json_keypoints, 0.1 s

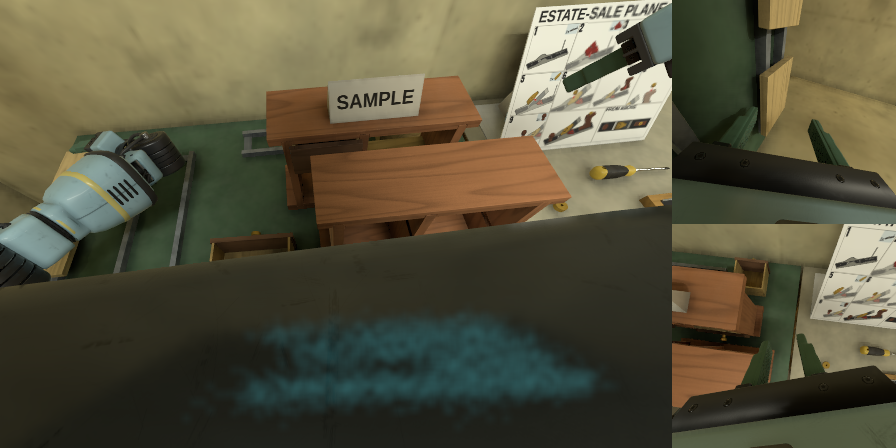R 426 -403 304, 48 7 -87, 31 -94 10, 36. L 600 482 63, 30 90 -31, 10 30 95, 72. Base. Head -8 62. Camera 125 -9 530, 46 -6 -89, -13 -99 0
{"right": {"points": [368.1, -410.8, 408.4, 417.5, -376.4, 300.9, 434.9, -428.9, 306.5]}, "left": {"points": [563.3, 373.7, 100.1, 604.1, 495.4, 106.3, 595.4, 468.2, 19.2]}, "base": [0.0, 0.0, 0.000], "head": [-0.134, 1.091]}

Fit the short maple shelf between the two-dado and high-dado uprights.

{"right": {"points": [368.1, -410.8, 408.4, 417.4, -376.4, 300.9, 434.9, -428.9, 306.6]}, "left": {"points": [564.6, 377.1, 97.1, 605.4, 498.8, 103.2, 596.7, 471.6, 16.2]}, "base": [0.0, -0.1, 0.000], "head": [-0.133, 1.090]}
